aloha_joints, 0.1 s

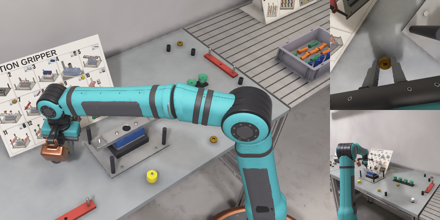R joints -39 13 92 0 75 -100, 622 457 34, 0 0 -100, -65 -76 0, 26. Base. Camera -172 696 1031, 54 -45 -72, -60 -80 4
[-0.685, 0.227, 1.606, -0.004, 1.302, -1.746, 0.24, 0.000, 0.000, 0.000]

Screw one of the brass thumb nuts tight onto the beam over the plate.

[-0.672, 0.182, 1.588, -0.004, 1.366, -1.876, 0.13, 0.000, 0.000, 0.000]
